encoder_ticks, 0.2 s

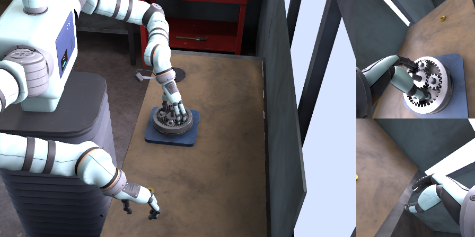R joints 96 123 -116 125 76 -38 50, 365 -476 990, 0 0 -100, 99 -11 0, 41, tips 13 12 104, 20 66 105, 5 66 106. L joints 64 33 -66 112 66 -78 62, 416 -39 923, 0 0 -100, -64 76 0, 73, tips 13 3 104, 20 -82 105, 5 -83 105. Torso joints 279. Camera 484 -1050 1822, -4 74 -67, 100 5 0
3141,3446,733,3469,2917,1621,2622,41,13,12,104,20,66,105,5,66,106,2774,2425,1296,3320,2799,1160,2758,73,13,3,104,20,-82,105,5,-83,105,279

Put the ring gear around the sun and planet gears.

3141,3448,734,3471,2915,1620,2624,41,13,12,104,20,66,105,5,66,105,2802,2445,1312,3347,2842,1128,2789,57,13,-7,104,20,-73,105,5,-73,105,279
